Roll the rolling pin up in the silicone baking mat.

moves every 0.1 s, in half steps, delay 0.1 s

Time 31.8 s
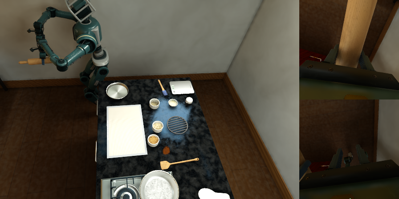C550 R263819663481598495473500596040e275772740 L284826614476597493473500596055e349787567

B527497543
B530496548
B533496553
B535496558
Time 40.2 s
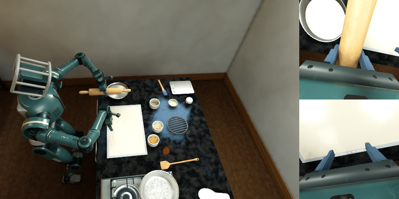C550 R455851468515599502514500401091e428789395 L439826536524597503513500401055e381787592

R501562496
R500548500
R498532499
R484516497
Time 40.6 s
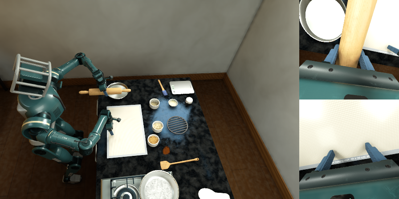C550 R456861468515599502514500401090e428794395 L439826536524597503513500401055e381787592

R470512495
R462512494
R460514494
R459514491
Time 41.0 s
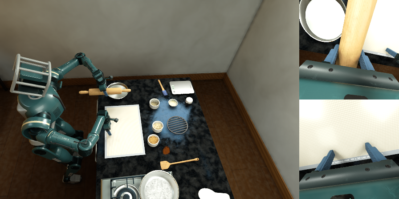C550 R450861467516599502514500401090e428794393 L438826536524597503513500401055e381787592

R461510492
R473498493
R489480496
R498448499
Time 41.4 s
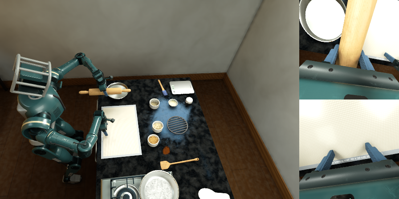C550 R444860466515599502514500401091e427793391 L439827536524597503513500401055e381787592

R498426499
R498448499
R500482500
hold
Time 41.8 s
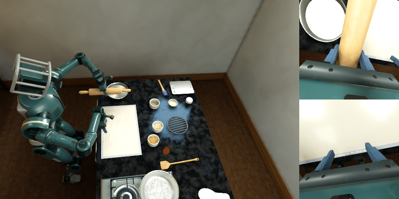C550 R444850466515599502514500401091e427788391 L439826536524597503513500401055e381787592

hold
R497494495500500500494 L509502480
R497488489500500500484 L523508455
R500480481501500498500 L537514430
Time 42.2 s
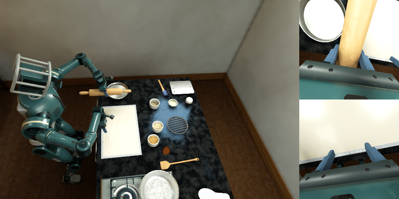C550 R444849466515599502514500401083e427788390 L440827534524597503514500401055e382787591

R500476475501500498480 L546516414
R497470470501500498500 L549518404
R496466467501500498478 L550520402
R496462465501500498500 L552520403e561500412
